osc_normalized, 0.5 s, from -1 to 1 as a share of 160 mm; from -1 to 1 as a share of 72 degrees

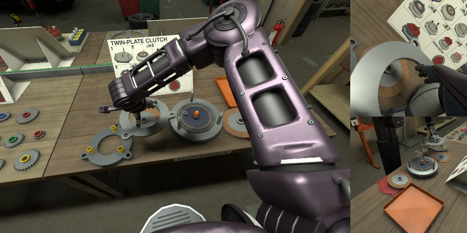R 465 21 998, -22 -9 -97, 96 -21 -20, 81, tips 33 8 105, 22 114 89, 4 116 97, -13 109 95, -32 103 71. Base. Head -13 52. Camera 127 -18 1431, 60 -14 -79, -23 -97 0

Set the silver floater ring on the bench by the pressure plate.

[-0.019, 0.136, -0.017, -0.001, 0.005, 0.025, -1.00, 0.000, 0.000, 0.000, 0.000, 0.000, 0.000, 0.000, 0.000, 0.000, 0.000, 0.000, 0.000, 0.000, 0.000, 0.000, 0.000, 0.000, 0.000, 0.000, 0.000]
